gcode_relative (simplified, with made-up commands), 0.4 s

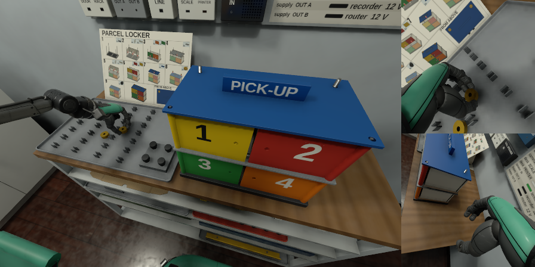R 450 -398 331, 0 0 -100, 50 86 0, 50, tips 15 14 124, 24 79 126, 6 79 125, -10 40 66, -21 39 60. L 486 444 28, -1 0 -100, -98 18 1, 22, tips 15 -28 124, 24 -64 125, 7 -65 125, -10 -40 62, -21 -40 56. Base. Head 15 40. Camera 143 23 477, 64 20 -74, 26 -96 -4

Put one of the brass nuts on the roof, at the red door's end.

T1 G91 G1 X0.0 Y0.0 Z0.0 A0.0 B0.0 C0.0 S50.5
T2 G91 G1 X-0.3 Y-1.6 Z67.8 A0.0 B0.0 C0.0 S6.9
T2 M100 (thumb) 0.4 -2.3 -1.1
T2 M100 (middle) -0.3 1.1 -0.6
T2 M100 (ring) 0.1 -0.4 -2.9
T2 M100 (little) -0.8 -0.6 -2.7
